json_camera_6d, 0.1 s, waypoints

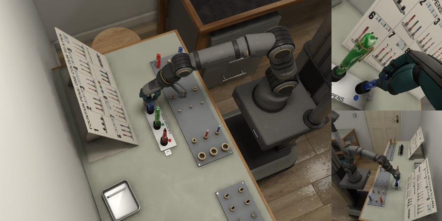R -55 -40 1330, -3 42 91, -98 15 -10, 3, tips 14 32 104, 18 47 105, 3 47 105. Base. Camera 2148, 3 -43 -90
{"arm": {"position": [-0.055, -0.040, 1.330], "rotation": [0.178, 0.896, -0.407, -0.984, 0.150, -0.100], "gripper": 0.003, "thumb": [0.014, 0.032, 0.104], "index": [0.018, 0.047, 0.105], "middle": [0.003, 0.047, 0.105]}, "base": [0.000, 0.000, 0.000]}

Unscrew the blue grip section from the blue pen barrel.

{"arm": {"position": [-0.055, -0.040, 1.329], "rotation": [0.696, 0.661, -0.282, -0.717, 0.621, -0.315], "gripper": 0.000, "thumb": [0.015, 0.042, 0.100], "index": [0.017, 0.040, 0.102], "middle": [0.004, 0.044, 0.103]}, "base": [0.000, 0.001, 0.001]}
